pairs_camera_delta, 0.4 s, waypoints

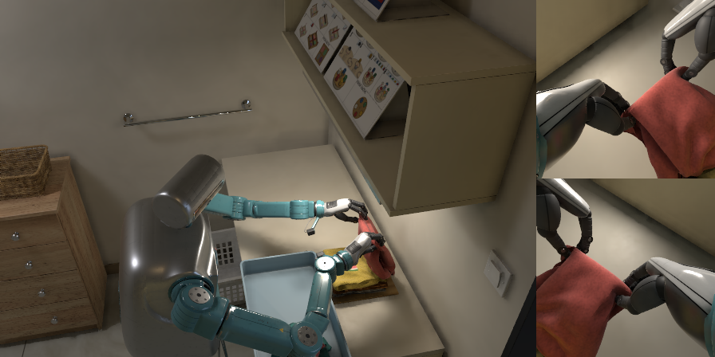R 360 222 1624, 74 16 66, 44 -85 -29, 4, tips 17 40 122, 21 60 125, 4 59 125. L 331 142 1728, 85 46 25, -52 65 55, 4, tips 17 -40 123, 22 -60 125, 4 -59 124. Base. Camera 1378, -3 -80 -60

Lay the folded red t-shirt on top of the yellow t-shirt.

R: position x=-83 y=+69 z=+28 rotation rx=-2.2 ry=-2.2 rz=+3.2 grip=-4 thumb thumb_x=+1 thumb_y=+14 thumb_z=-6 index index_x=-1 index_y=-13 index_z=-5 middle middle_x=+0 middle_y=-5 middle_z=-3 | L: position x=-82 y=+67 z=+29 rotation rx=+0.2 ry=-2.6 rz=+3.4 grip=-4 thumb thumb_x=+1 thumb_y=-14 thumb_z=-5 index index_x=-1 index_y=+13 index_z=-5 middle middle_x=+0 middle_y=+5 middle_z=-2
